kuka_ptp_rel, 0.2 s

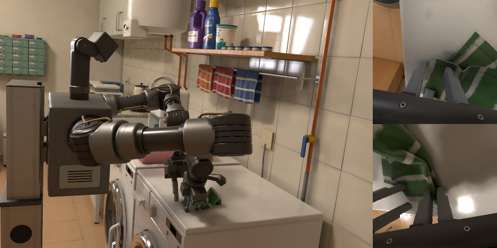R joints 108 44 -116 135 -45 -6 -2, 417 -159 872, 12 43 -89, 1 -90 -44, 9. L joints 102 3 -103 111 -53 0 110, 413 -79 871, 0 -38 -93, 100 2 0, 32. Torso joints 638. Base. Camera -50 -1242 1375, 36 92 -18, 93 -35 8

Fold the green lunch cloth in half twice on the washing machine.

R: GRIP(4.8)
L: PTP_REL {A1 -0.44, A2 0.04, A3 -0.28, A4 -0.32, A5 0.12, A6 -0.22, A7 -0.52}
